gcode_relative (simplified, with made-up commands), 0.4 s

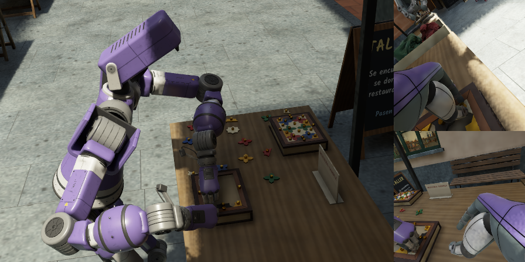R 336 -346 212, -5 71 -70, 100 6 0, 15, tips 15 26 124, 15 68 125, 6 44 74, -10 40 66. L 330 -128 66, 0 0 -100, -13 99 0, 3, tips 15 -34 125, 16 -57 127, 7 -45 63, -10 -43 56. Base. Camera 438 -1413 1135, -8 85 -51, 100 4 -9

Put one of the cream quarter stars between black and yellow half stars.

T1 G91 G1 X0.0 Y0.0 Z0.0 A0.0 B0.0 C0.0 S14.4
T2 G91 G1 X0.0 Y0.0 Z0.0 A0.0 B0.0 C0.0 S8.5
T2 M100 (thumb) -0.2 5.5 0.3
T2 M100 (index) -1.0 -5.7 -0.2
T2 M100 (middle) 0.0 0.0 1.8
T2 M100 (ring) 0.0 -0.3 1.2
